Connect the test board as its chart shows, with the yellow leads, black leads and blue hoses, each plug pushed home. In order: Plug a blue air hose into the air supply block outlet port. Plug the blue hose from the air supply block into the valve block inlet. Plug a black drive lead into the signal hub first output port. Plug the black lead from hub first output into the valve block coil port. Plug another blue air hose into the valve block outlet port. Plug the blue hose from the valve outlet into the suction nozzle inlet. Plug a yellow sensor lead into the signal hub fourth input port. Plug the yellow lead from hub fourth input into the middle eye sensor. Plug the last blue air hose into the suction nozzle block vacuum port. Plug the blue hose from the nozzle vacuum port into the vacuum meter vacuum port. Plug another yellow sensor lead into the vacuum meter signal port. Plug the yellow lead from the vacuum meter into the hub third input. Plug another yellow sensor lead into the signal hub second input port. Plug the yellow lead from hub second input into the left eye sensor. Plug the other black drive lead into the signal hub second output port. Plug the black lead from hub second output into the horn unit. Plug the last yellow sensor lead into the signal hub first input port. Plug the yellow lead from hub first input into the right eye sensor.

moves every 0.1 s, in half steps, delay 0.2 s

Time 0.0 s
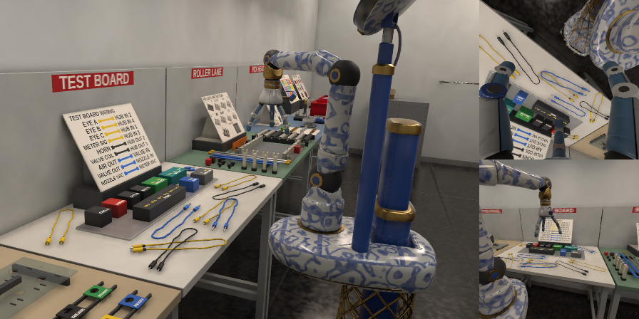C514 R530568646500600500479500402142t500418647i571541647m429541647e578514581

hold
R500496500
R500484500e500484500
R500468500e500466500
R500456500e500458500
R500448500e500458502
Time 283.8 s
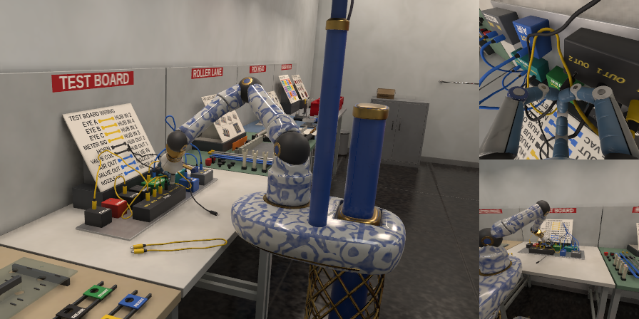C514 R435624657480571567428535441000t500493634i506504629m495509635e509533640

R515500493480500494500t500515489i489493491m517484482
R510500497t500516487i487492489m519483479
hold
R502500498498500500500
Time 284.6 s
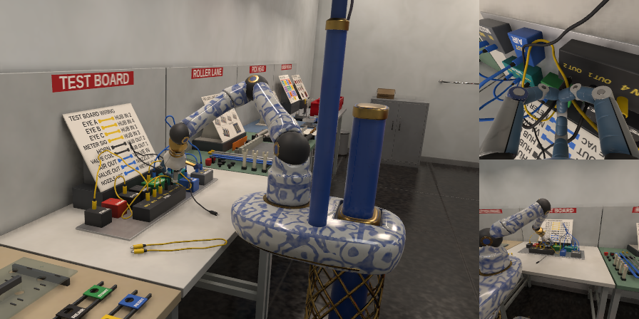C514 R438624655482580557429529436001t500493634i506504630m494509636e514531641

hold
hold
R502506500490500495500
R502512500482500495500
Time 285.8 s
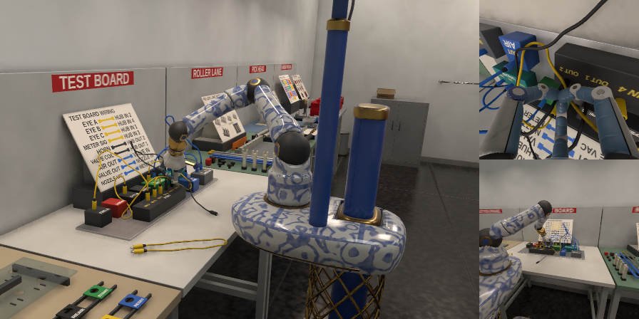C514 R438626655485586549430525434001t500492633i506503629m494508635e515534643

Rt500517489
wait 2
R502532500
R502536498
Ri489493491
Ri490493492
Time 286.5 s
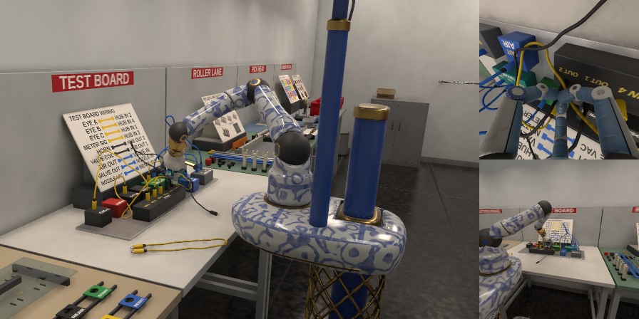C514 R438627655484586549429525434001t500492633i504504627m492508635e515535643

Rt500518487
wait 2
R502518500
R504508500m522485481
R504506500t500513491i494495496m517488486
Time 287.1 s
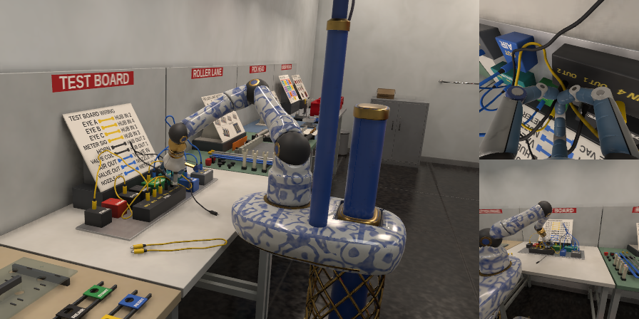C514 R438628655485586549430525434001t500491634i504504628m491507635e515535643

R502504500t500505495i500498501m508493493
Rt500493498i509504504m496500497
Rt500488499i513506504m492502497
Rt500487499i514507503m491503497
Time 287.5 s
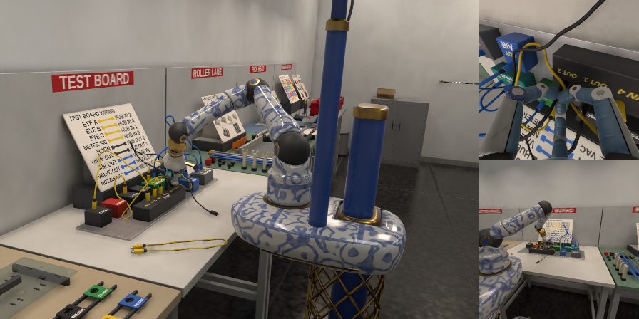C514 R438627655485586548430525433002t500491634i505504629m491508635e515534643

Rt500493500i512506502m492503499
Rt500499499i508505501m497501500
Rt500499500i507505501m498501501
R500494498t500497500i508505500m497502501
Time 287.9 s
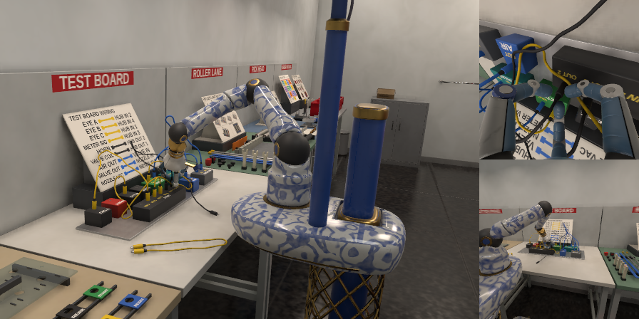C514 R438628655486587548430525433026t500479633i519510633m482510632e515534643

R500484496
R501464490e510482495
R503446482t500497500i503502500m498502500e515472489
R511434467i501501500m498501500e517458481
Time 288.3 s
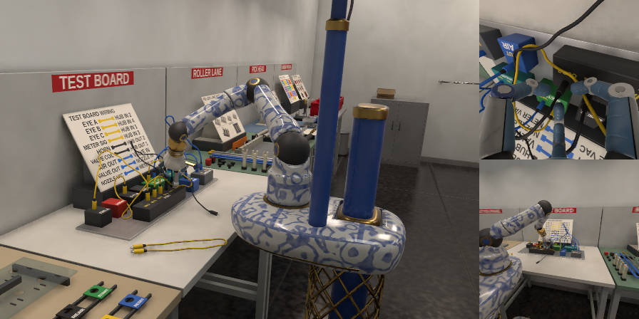C514 R438625654486587548430525433035t500477632i526515633m479512633e516532642

R516430453498500498500t500497500i498499500m498501500e520454477
R521444456494498494500i496498500
R525466466489496489500
R526492476481492483500
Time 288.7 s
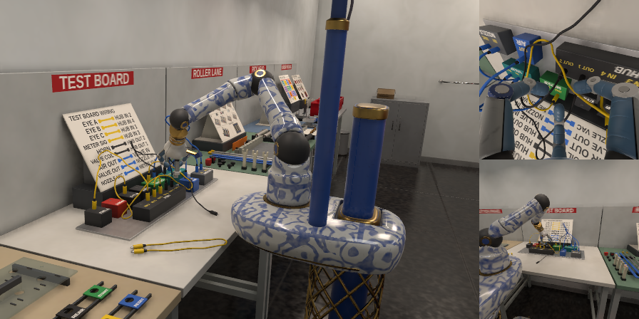C514 R441611646486587547430525433040t500474632i527515633m477513633e520523638

R527510484478488478500
R529520488476488478500
R529524488474488478500m501500500
R529524490474486478500i499499500m500501500e506536527
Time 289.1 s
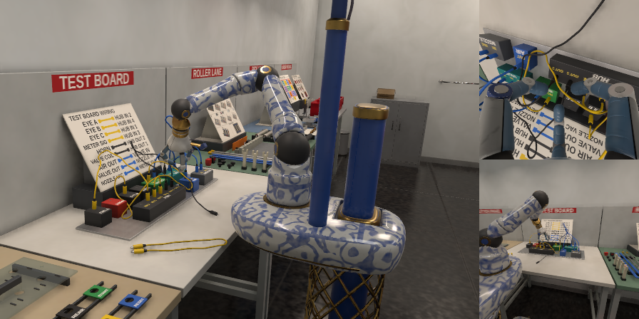C514 R446609641493593536437524426038t500473632i524514633m477513633e523523639

R531526490473486480500m500501500
R531526490473488480500m499500500
R531524488471488480500m501499500
R531524490471488482500t500501500m500499500
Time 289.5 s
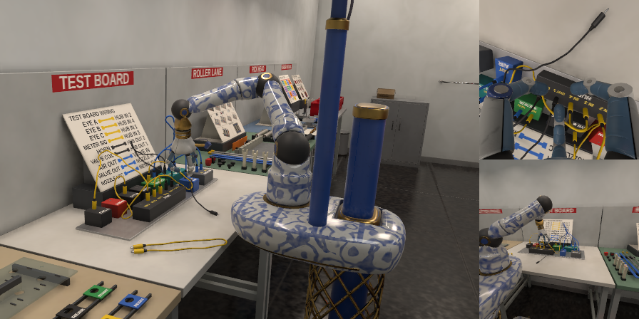C514 R454615638507599514450516415038t500473632i523513633m477514633e525532645

R531524490471486484500
R529524488471486484500
R529524490471488484500e499546518
R529524490471488484500e501550518
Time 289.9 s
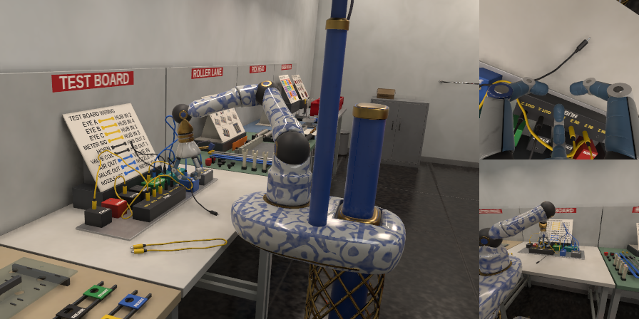C514 R461621635520598494461502408037t500474632i523513633m477513633e525540649

R531526490471488486500i499500500m501500500
R529524490471488488500
R527522490473490488500
R519516491481492491500
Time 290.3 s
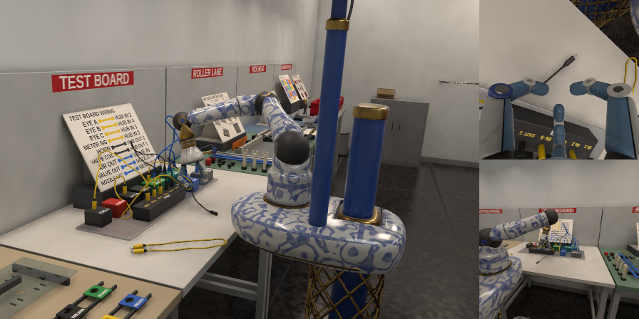C514 R468626632532591475469485406036t500474632i523513633m477513633e526550652

R512512495488494495500
R506506496494498498500
hold
hold
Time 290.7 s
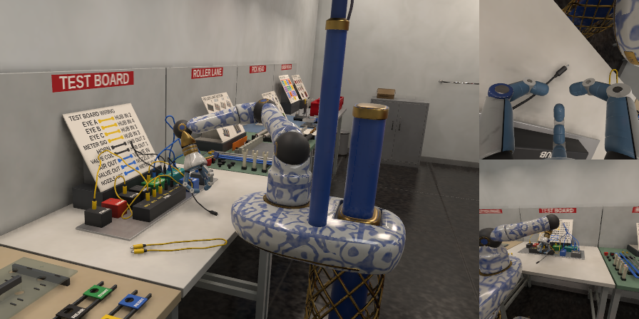C514 R472629630539585465473474407035t500474632i522513632m478513633e525555653

R509524489500498500500t500502500i498499500m502498500
R520548479t500505500i496498500m504497500
R522556478500498500500m504497500e510530507
R521554482500498500500t500499500i499499500m501500500e510532507
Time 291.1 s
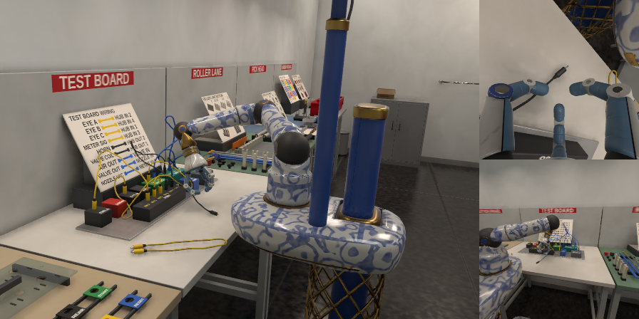C514 R473633628539585465474474407034t500475632i521513632m479512633e526557654

R519544485t500502498i495497497m505497497
R515532489t500501500i499499500m501500500
R511526493t500502499i496498498m504498498
R509524493t500507497i491495495m509495495
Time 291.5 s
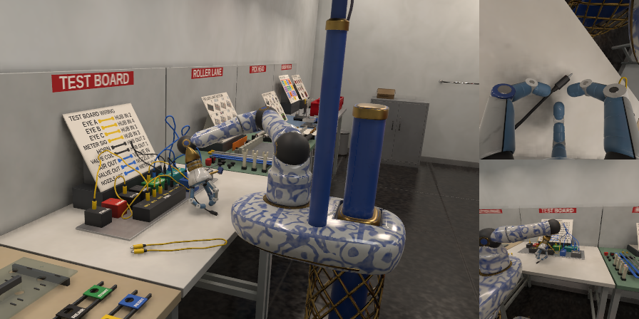C514 R478644625540585465474474407026t500478631i518510631m483510632e528562655

R504518494t500501501i501500501m499501501
R502512498
Rt500496504
Rt500499503i502501502m500499502
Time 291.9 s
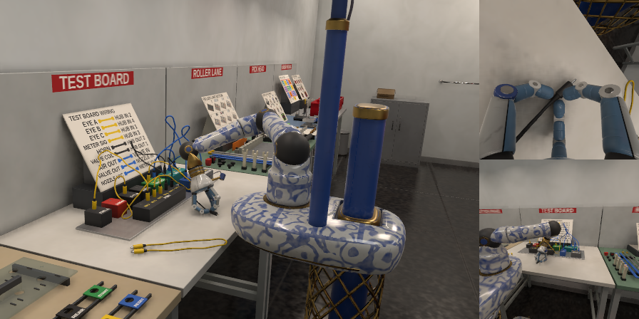C514 R479648624540585465474474407016t500483630i513508630m487508630e528563655

Rt500503502m502498502
Rt500504501
Rt500504501m503497500
Rt500504501m503496500
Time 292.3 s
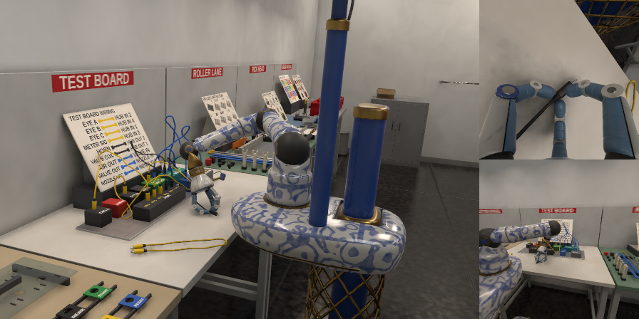C514 R479648624539585466474475407017t500485632i517510632m488509632e528563655

Rt500503501m503496500
Rt500504500m499499500
Rt500499500i499500500m500499500
Rt500502498i495498497m504496496
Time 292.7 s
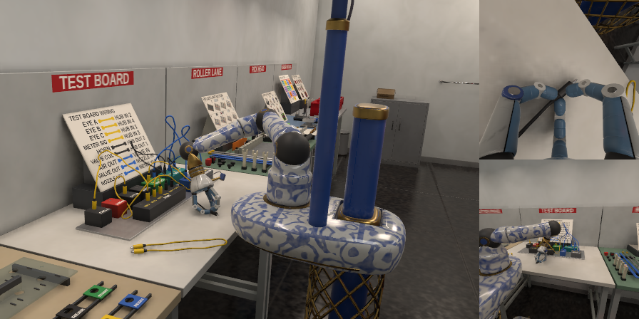C514 R479648624539585466474474407013t500489632i518510632m490507633e528563655

R502500498m504496497
R502490498
R502472498i498499500
R502456498t500503498i498499499m504496497e508480499
R500452498t500504498i497498499m505496496e510480499
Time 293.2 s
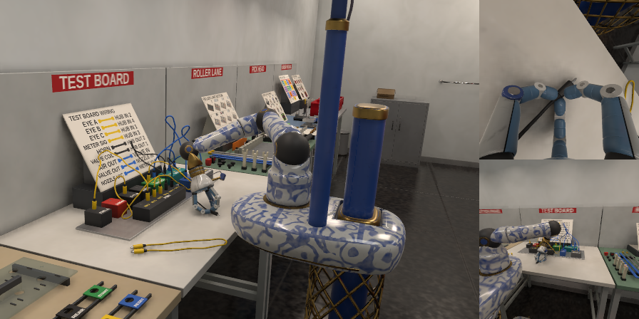C514 R479647623539585465474474407009t500489632i514508630m491506632e528561655

R500456500m506495496
R500474502t500505497i497498498
R500492500t500506497i496498499m508494495
Rt500506496i496498498m508494493
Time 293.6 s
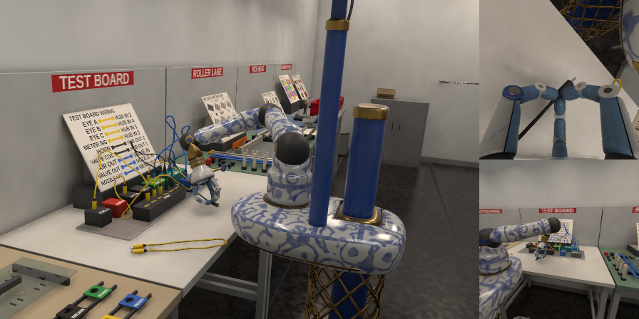C514 R480637623539585465474474407007t500489632i511507629m491507632e530557655

Rt500507496i496498499m509493493
R500496496502498502500t500508495i495497498m510492492
R492472475509500511500t500508495m511491491
R482448452518502521500t500509495i496498499
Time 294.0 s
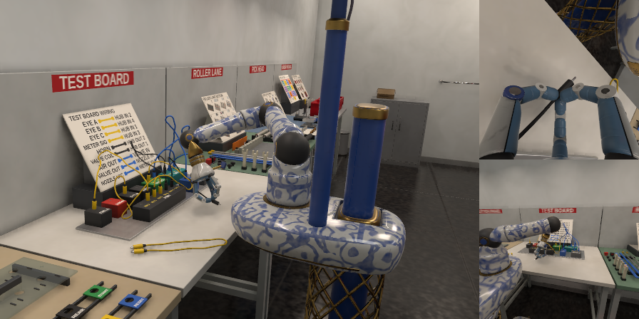C514 R480637623539585465475474407004t500491632i508505627m492507632e530556654

R480438442524502526500t500509494i496498498m512490490e517438485
R480438442524502526500t500510493i495497497m513489489e511436481
R480440442522502526500t500511493i494496496m514488488e506432474
R478440440520502526500t500511492m515488487e502432470
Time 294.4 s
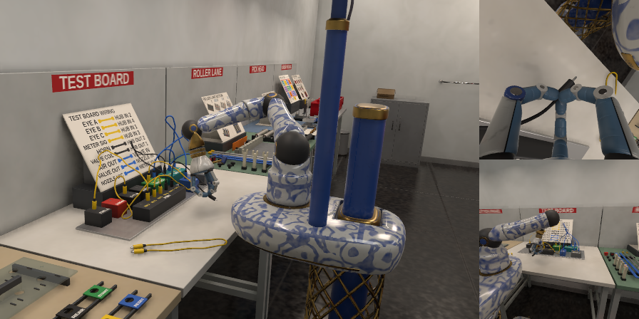C514 R475626613525595479477485404002t500491632i506504627m493508633e533542651

R474442444520502526500t500512492i493496495m515488486e494436467
R465450453522502526500t500513491i492495494m516487485e485440465
R447460462522502526500m517486484e467448463
R430466467520502526500i493496495m515487486e453454460
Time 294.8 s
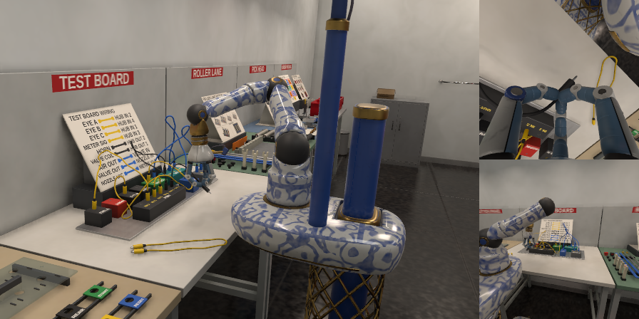C514 R469613602505600497478498402001t500492633i506504628m493508633e531527643

R418470472520502526500t500511492i494496496m514488487e441460455
R409474477522502524500t500513491i492495494m516487485e435468453
R405478483522502524500t500514490i491494493m517486483e436472449
R403478485522500526500t500514489i490494492m518485482e438478449
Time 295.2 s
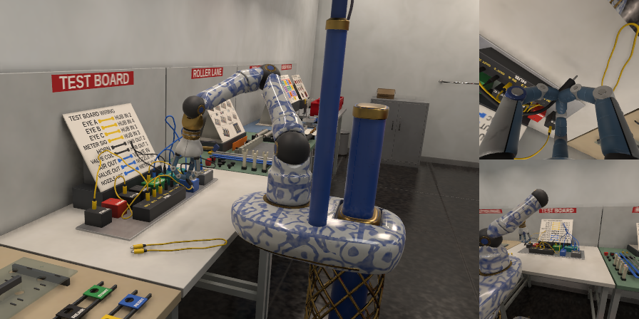C514 R452606595487598514476510404001t500492633i506504628m493508634e518518633

R404482491522500526500t500515489e439486453
R406488497522502524500e439496457
R407500509520502522500e442508466
R410510521516500521500e448520476
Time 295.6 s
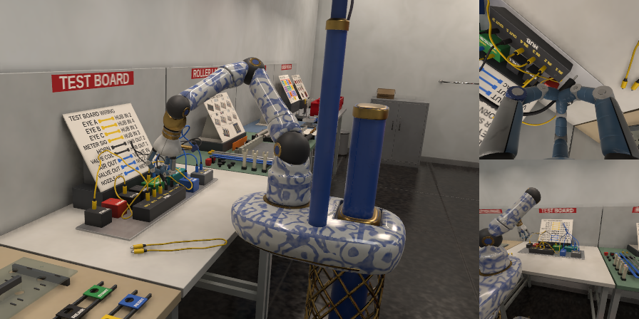C514 R431601593471591530472522407001t500492633i506504628m494508634e503516623

R413518535515500519500e453528488
R416524544515500517500e452534492
R418530544515500515500i489493491m518484481e454540495
R422534544513500513500e456544495
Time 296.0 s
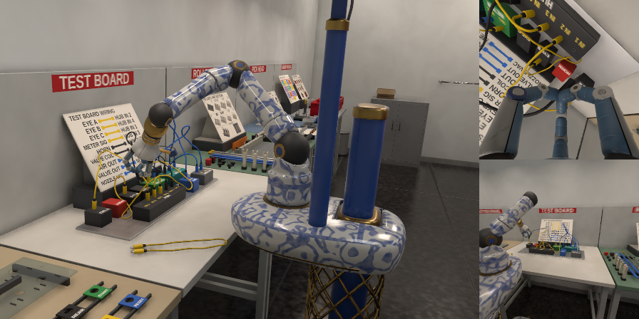C514 R410604599459582541468529410001t500493633i506504628m494509634e492521619

R433540541511500511500e460546497
R445544536509500511500e464546499
R462546525507500509500e472542500
R477544516506500504500
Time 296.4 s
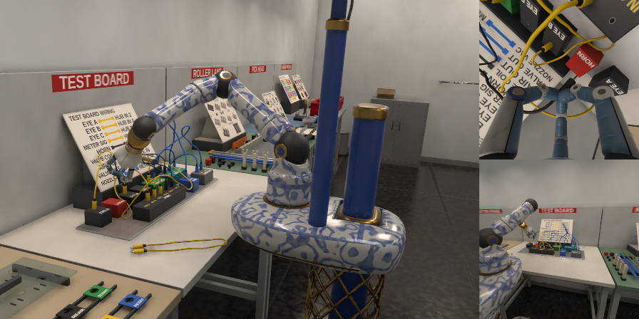C514 R394611608453574548465534413001t500493633i506504628m494509634e483531618

R485534511504500502500
R491522507
R498512506t500513490i491494493m517485484
Rt500511492i494496496m514487487
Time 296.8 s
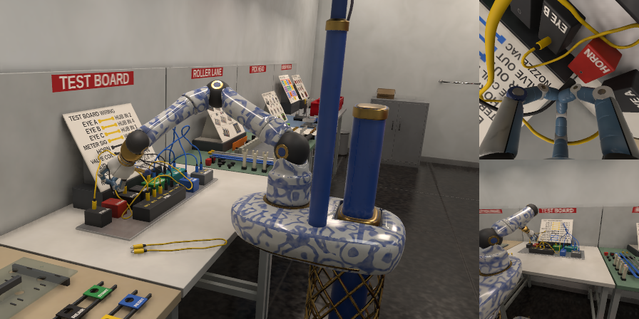C514 R389619611451571550464536414001t500493633i506504628m494509634e480536618

hold
Ri493496495
R502500500500500502500
R500500498
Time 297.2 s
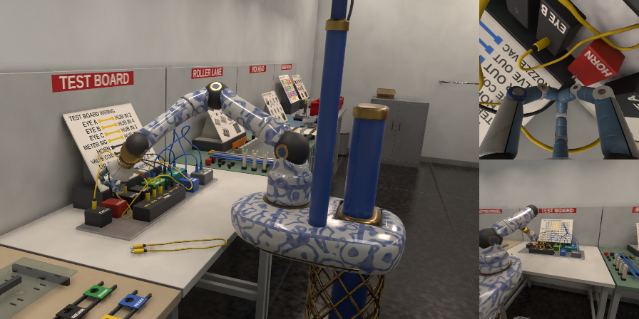C514 R388620611451571550464536414001t500492634i506504629m494508635e479537618

R498506494
R497512492
R492512493
R490508497
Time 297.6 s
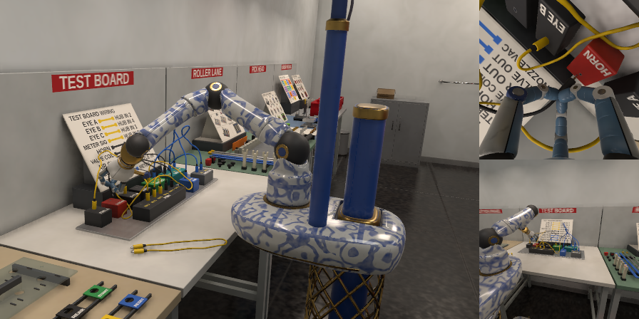C514 R388621610450570550463535414001t500492634i506504629m494508635e478538617

R490508501
R492508503
R494506502
R496504500500500498500
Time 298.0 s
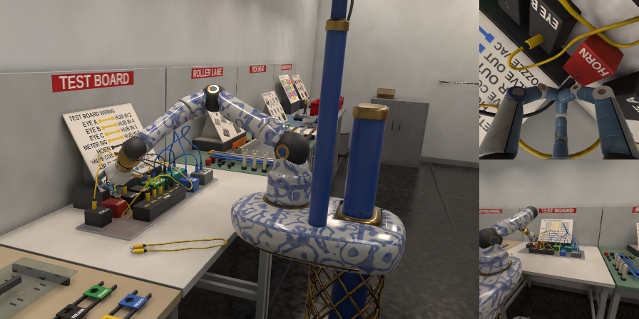C514 R386624610450571550463535414001t500492634i506504629m494508635e477540617

R504502498494500494500
R514502497489498489500
R518502495485498487500t500513490i491495493m516486484
R517500493485500487500t500514489i490494492m517485482e511502517
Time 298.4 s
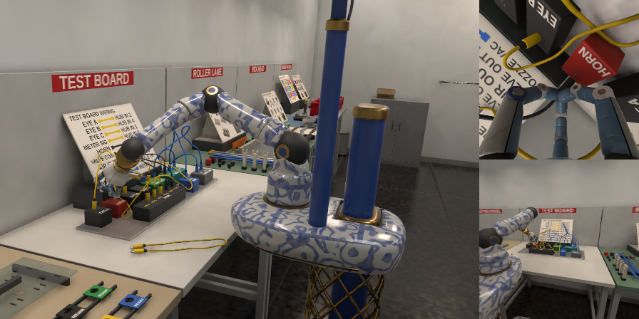C514 R386624610452573548464534413001t500492634i506504629m494508635e477540617

R510500495491500491500t500516488i489493490m519484480
hold
hold
R502502500
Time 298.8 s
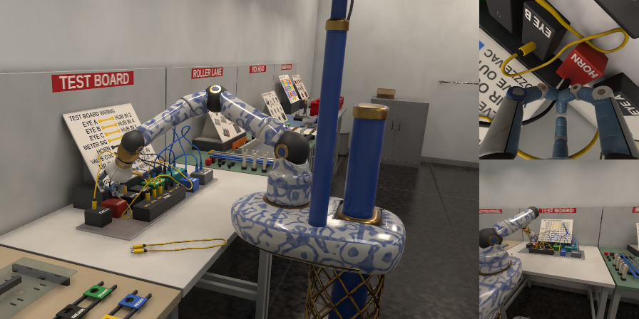C514 R389624609457580542467529410001t500492634i506504629m493508635e479540620

hold
hold
hold
R502508500495500492500
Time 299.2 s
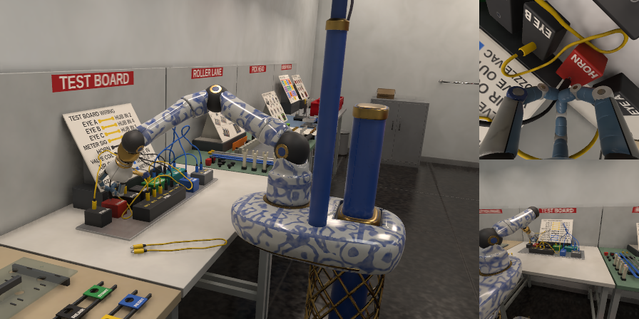C514 R389624609457580542467529410001t500492634i506504629m493509635e479540620

R502514500489500487500
R502518500489500489500
R504522498493500491500
R502526498
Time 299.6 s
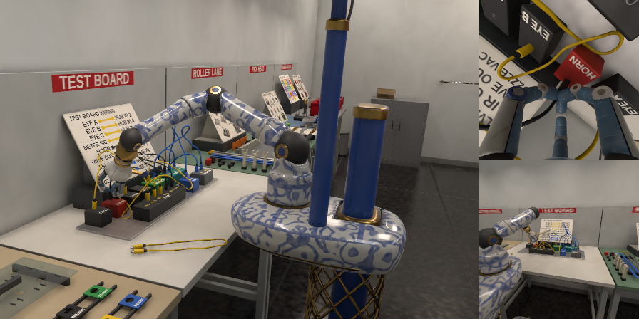C514 R389626609462585537469526409001t500492634i506504629m493508635e479542620

R502528498
R504524498
hold
hold
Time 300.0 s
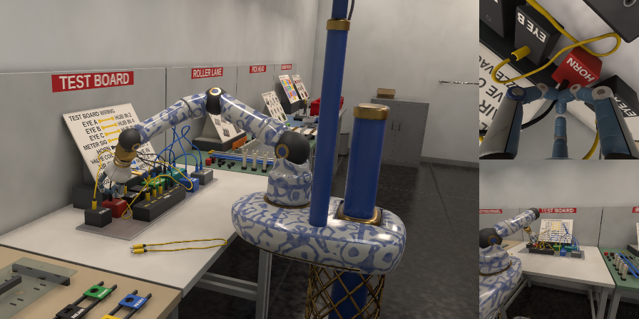C514 R389627609463585536469526408001t500492634i505504629m492508635e478543620

hold
R502514500
R502508500t500516488i491495493
R502504500t500512491i494496496m516488485
Rt500504496i500500502m507493493
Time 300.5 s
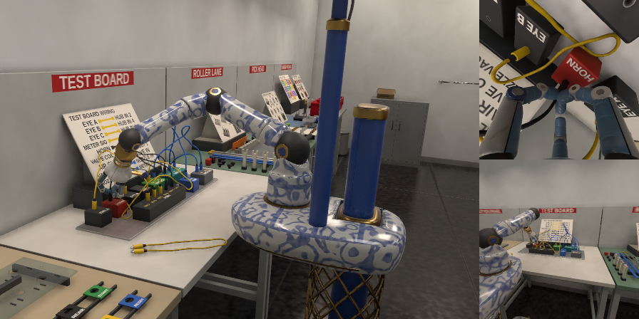C514 R389627609463586536469525408000t500492634i504503627m492508635e478542620

R502504500t500493499i509505505m495500497
Rt500488500i512507505m491502497
Rt500488499m490503497
Rt500493499m493503499
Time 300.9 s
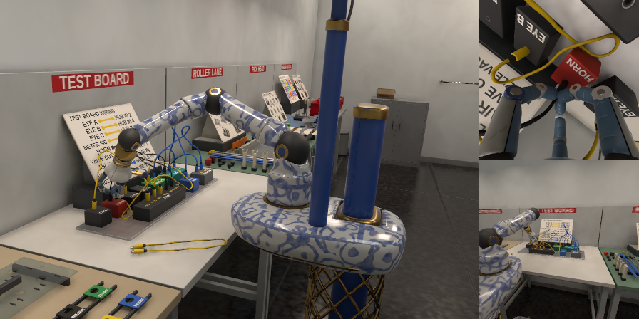C514 R389628609464586536470526408010t500486633i510506631m489507633e478543620

Rt500499499m498501500
R500498500t500499500i503502500m499501501
R502492498t500496500i505503500m496502501
R504482496t500496500
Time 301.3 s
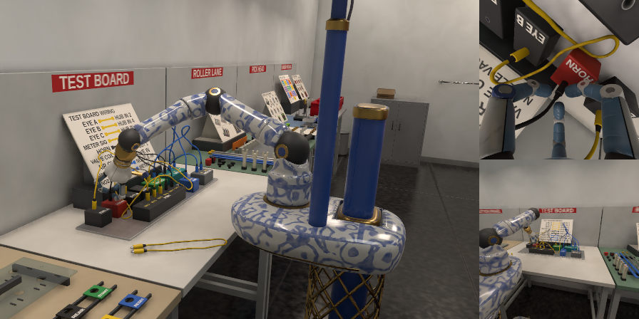C514 R390627609464586536469526408024t500480632i517509633m483510632e478542620

R507464492m497502500e510484503
R511448487e514474501
R528434470t500497500i503502500m497502500e522456496
R544428455498502500500t500498500i502501500m498501500e529444492
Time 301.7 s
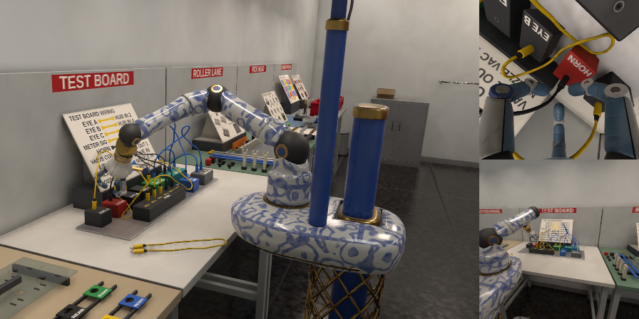C514 R391620607464586536469525408032t500476632i521512633m479512632e480538620

R546436453494508502500t500496500i504502500m495502500e529450494
R537452459490512505500t500498500i502501500m498501500e524464496
R529472468485518507500t500497500i503502500m497502500
R522484472479524508500m499501500
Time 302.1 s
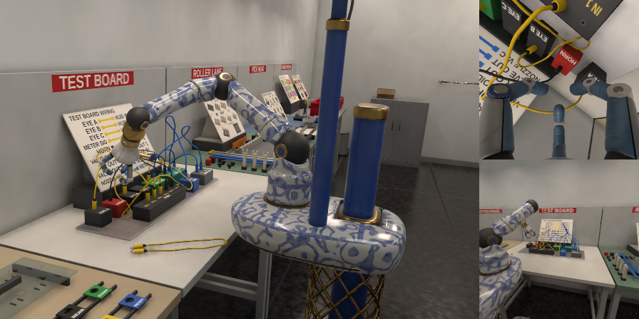C514 R400606597463586534464521409040t500472632i524514633m476514633e487528619

R520488473477526510500t500497500i502501500m498501500
R520490473475526510500
R518492473475526510500i501501500m498501500
R516494475477528510500t500498501i502501500e511498511
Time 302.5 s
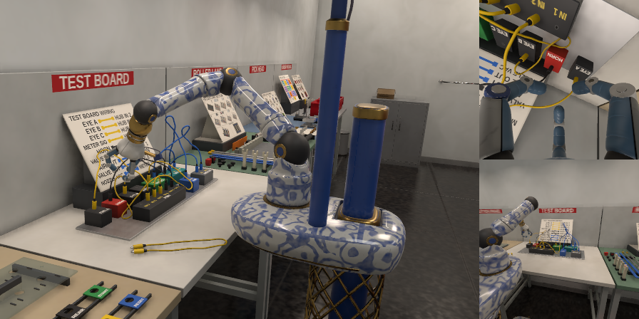C514 R404604591462588528449505414044t500470632i526515633m474515633e489525620

R516492475477528508500
R520494475475526508500t500498501i502501501m499501501
R520492475475526508500t500499501m499501501
R520492475475528506500t500499501
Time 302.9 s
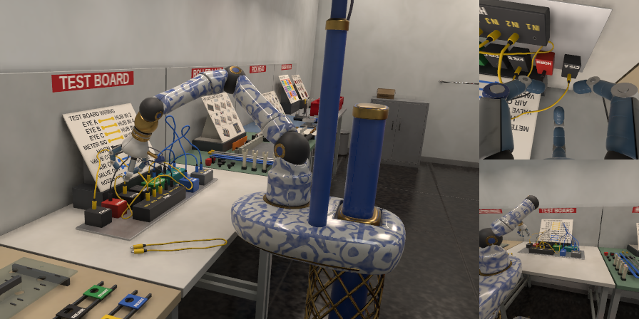C514 R408602585460589520432486428048t500468633i528516633m473516633e492524622

R518494473475528506500m499501501
R520498473475526506500
R522506474476526504500e509504513
R522516474476528504500t500501499
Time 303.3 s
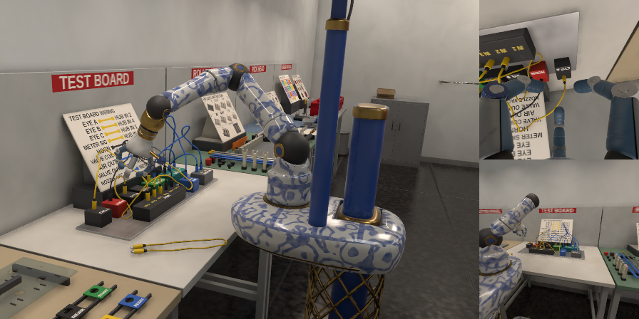C514 R413601578458590511419468451050t500467634i529516634m472517634e497521623

R524526474474528504500t500503499i497498499m503498499
R530532472474526502500t500502499i498499499m502499499
R530532474476526502500t500503499i495497498m505497498
R528532474476526502500t500500499i500500499m500499499
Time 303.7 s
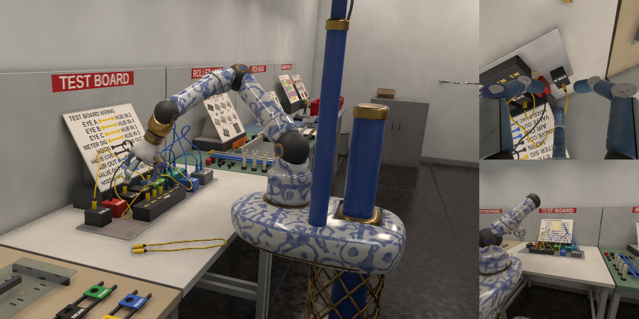C514 R419606571457590503412459477046t500469633i527515633m473516634e498522625

R526532472474526500500t500501499i497498498m502499498e499516514
R526532474474526500500t500504498i493496497m505497497e497520516
R526532474474526500500t500499501i500500501m501500500e497518514
R528532472474528500500t500503499i495497499m506497499e495520512
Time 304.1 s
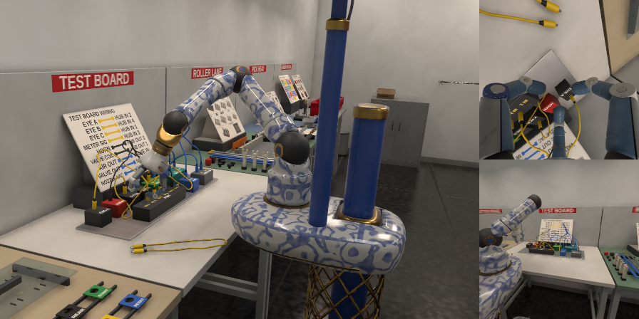C514 R424613565455589495411456504041t500471632i524513631m476514631e498524627

R528534472474528498500t500500501i503502502m498501502
R526532472474526498500i501501501m499500501
R528532472474526498500t500501501m498501501
R530534472474526496500
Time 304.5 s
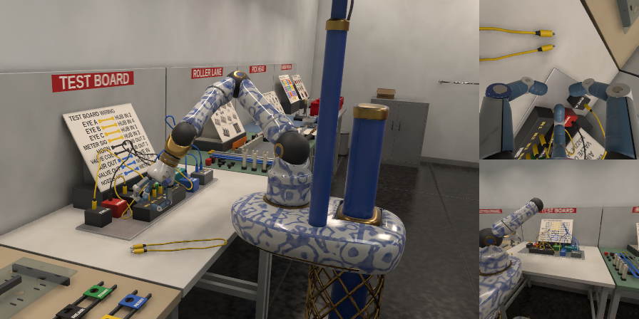C514 R430621558454588487414460531038t500472632i523513632m477513632e496529630

R528534474474524496500t500503499i497498499m503498499
R526530476476522496500t500502500i499499500m501499500
R519520481482518497500t500503499i497498499m503498499
R511512489488512499500t500500501i500500501m500500501
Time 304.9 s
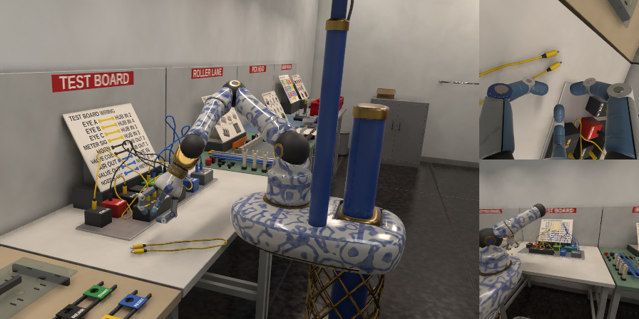C514 R436627552453586480420469551036t500474632i522513632m478513632e494537633

R504506494
Rm499501501
hold
R500500500i501500500
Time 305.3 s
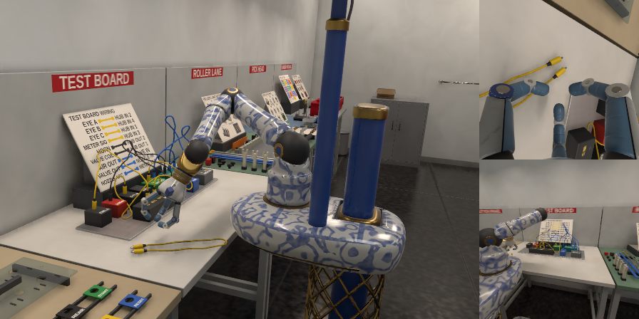C514 R438629549452585477424473559035t500474633i522513633m478513633e493543635

R498504500t500503500i497498500m503499500
R488524495500500498500t500506500i495497500m504497500
R479546490m504497500
R475554488t500504500i495498500m504497500
R477552488t500499499i498499499m501499499
